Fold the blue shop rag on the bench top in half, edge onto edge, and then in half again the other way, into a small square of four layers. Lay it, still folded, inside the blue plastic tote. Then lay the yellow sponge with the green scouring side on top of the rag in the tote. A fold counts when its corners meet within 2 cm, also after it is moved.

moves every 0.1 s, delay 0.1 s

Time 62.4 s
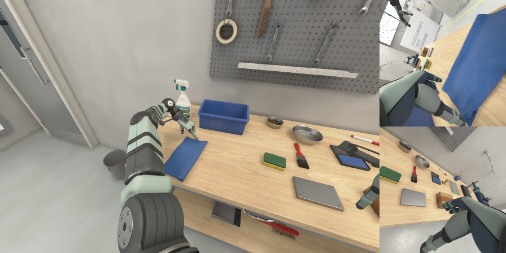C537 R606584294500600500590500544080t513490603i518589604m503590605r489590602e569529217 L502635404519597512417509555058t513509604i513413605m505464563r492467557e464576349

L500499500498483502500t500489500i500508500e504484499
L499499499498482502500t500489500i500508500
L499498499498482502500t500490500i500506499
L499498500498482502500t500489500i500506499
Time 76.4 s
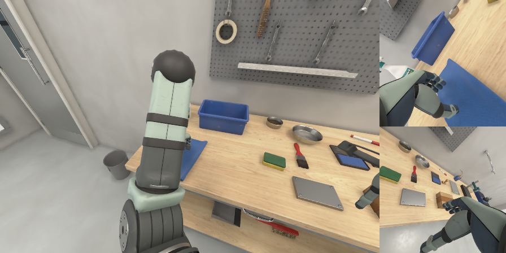C537 R606584294500600500590500544080t513490603i518589604m503590605r489590602e569529218 L497634379500600500454500411050t513492605i518430605m503429605r490429603e494527327

L499524500
L499517499
L499514498
L500509498
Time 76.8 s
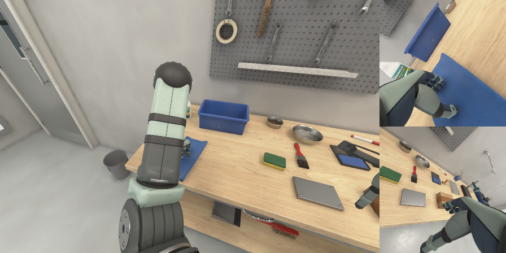C537 R606584294500600500590500544080t513490603i518589604m503590605r489590602e569529217 L497646379500600500454500411050t513492605i518429605m503429605r490429603e493534333

hold
Lt500497500i500504500m500504500r500503500
Lt501495500i500505500m500505500r500505500
hold
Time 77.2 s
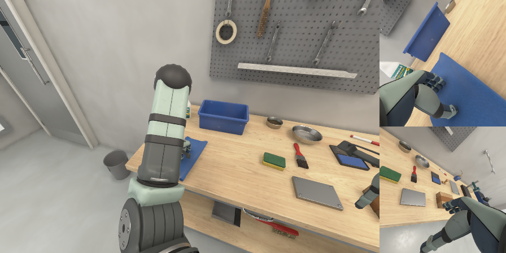C537 R606584294500600500590500544080t513490603i518589604m503590605r489590602e569529218 L497646380500600500454500411049t512492604i518430605m503430605r490430603e493536336

Li500505500m500505500r500505500
Li500505500m500505500r500505500
L499504498t501495500i500505500m500505500r500506500
Li500505500m500505500r500506500
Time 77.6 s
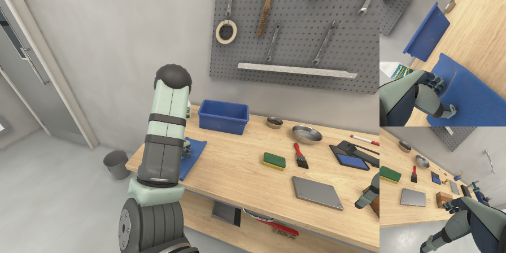C537 R606584294500600500590500544080t513490603i518589604m503590605r489590602e569529219 L497646380500600500454500411043t512491604i518435605m503435605r490436603e493536335

Lt501495500i500505500m500505500r500506500
Lt501494500i500505500m500505500r500506500
Li500505500m500505500r500506500
Li500505500m500505500r500506500
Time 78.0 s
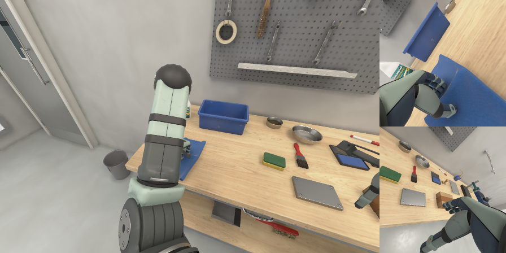C537 R606584294500600500590500544080t513490603i518589604m503590605r489590602e569529219 L497646380500600500454500411037t512490604i518439605m503441605r490443603e493536336

Lt501494500i500505500m500505500r500506500
Lt501494500i500505500m500505500r500506499
Lt501494500i500506500m500505500
Lt501494500i500506500m500505500
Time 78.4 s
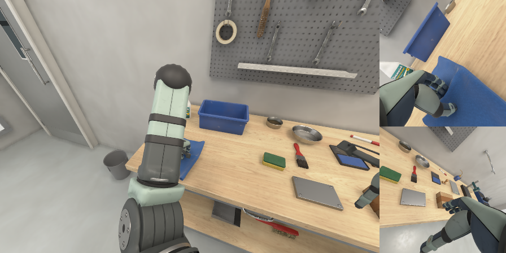C537 R606584294500600500590500544080t513490603i518589604m503590605r489590602e569529219 L497646380500600501454501411030t512487604i517444605m503446605r490450602e493536336

Lt501493500i500506500m500505500r500501500
Lt501493500i500506500m500504500
Lt501493500i500505500
Lt501492500
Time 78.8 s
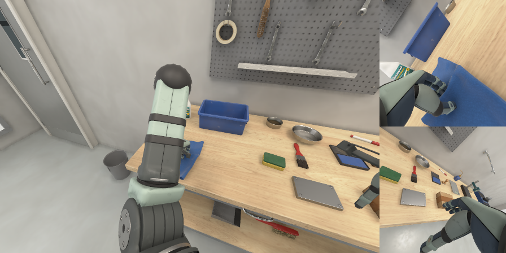C537 R606584294500600500590500544080t513490603i518589604m503590605r489590602e569529219 L497646380500600501454501411021t512484605i517450606m503451605r490452602e493536336

Lt501492500
Lt500491499
Lt500491499
Lt501494499i500504499m500501500r500502500
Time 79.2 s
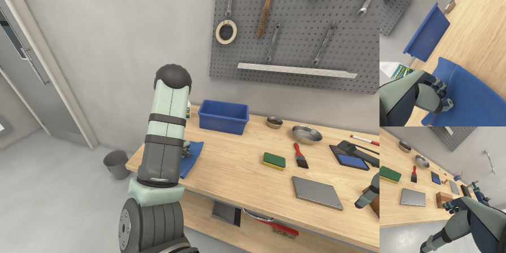C537 R606584294500600500590500544080t513490603i518589604m503590605r489590602e569529219 L497646380500600500454500411014t512478605i517452606m503452605r490452602e493536336

Lt501490498i500507498m500503499r500506500
Lt502487496i500510497m500504499r500507500
Lt502487496m500504499
L499495498t501489496
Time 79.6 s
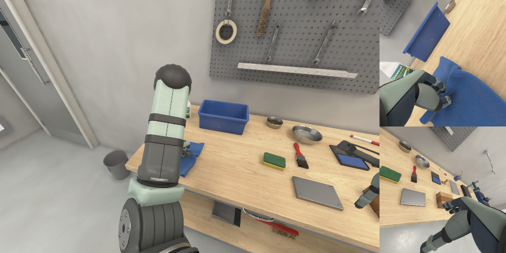C537 R606584294500600500590500544080t513490603i518589604m503590605r489590602e569529219 L497647380500600501454501411002t513470603i518457605m503455604r489457602e493536335

L499481498i499506498r500502500
L499468498t501490497i499507497m500503499r500502500
L499462497
L499458498t501491497r500502500e517481475
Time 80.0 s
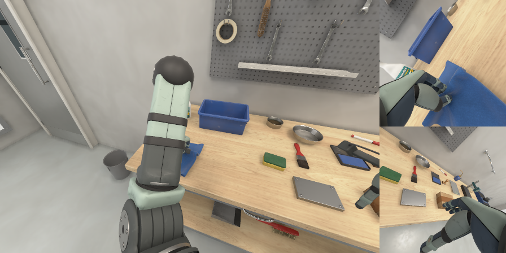C537 R606584294500600500590500544080t513490603i518589604m503590605r489590602e569529217 L497637379500600500454500411000t513469603i517457605m503456604r489460602e494530329

L500455498t501493498i500506498e521483473
L500453499t501495499i500505499m501502500e522485472
L500452499t500497499i500504499m501501500e515486472
L505458498500503500500t500498500e508488475
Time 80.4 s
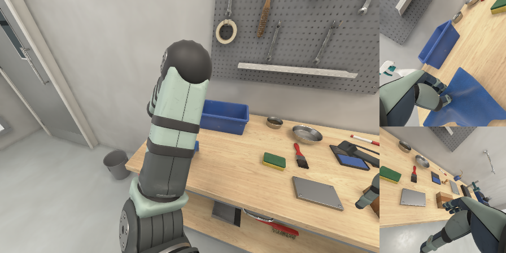C537 R606584294500600500590500544080t513490603i518589604m503590605r489590602e569529218 L497618379500600500454500411001t513470604i518457605m503456605r489461602e501522318

L512468497500507500500i499502499m500501500
L521481495500512500500t500498500
L528494495500516500500t500499500i500501500
L532501495500517500500
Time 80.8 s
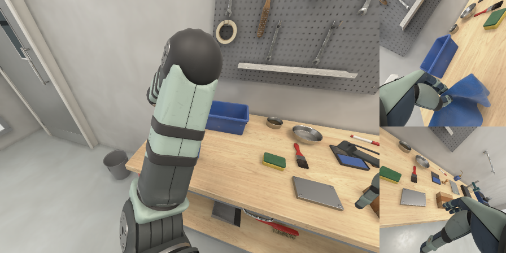C537 R606584294500600500590500544080t513490603i518589604m503590605r489590602e569529218 L504606378500600500442500418002t513471604i517457605m504456605r489461602e504518309

L532503494500517500500
L533503493500518500500
L533502493500518499500
L533502493500518499500
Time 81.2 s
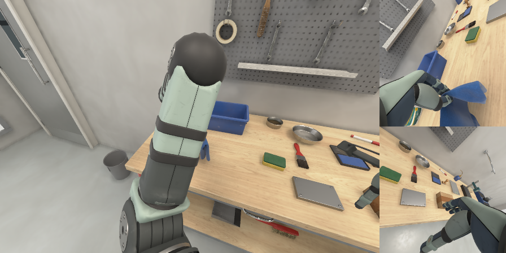C537 R606584294500600500590500544080t513490603i518589604m503590605r489590602e569529218 L519608376499600500423500437002t513471604i518457605m504457605r489461602e506519310

L532502494500518500500
L532502494500517500500t500499500
L533502494501517499500
L532502494501518500500
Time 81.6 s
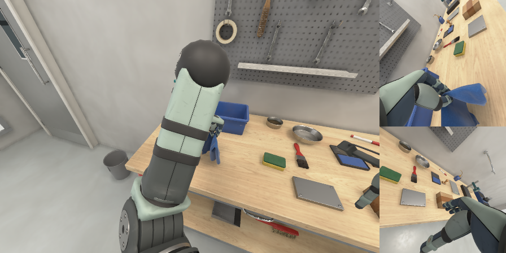C537 R606584294500600500590500544080t513490603i518589604m503590605r489590602e569529218 L533609374500600500409500459002t513472604i518458605m504457605r489461602e508522313

L532501493500518500500
L532502493500517500500
L532502494500518499500
L524501495500513499500
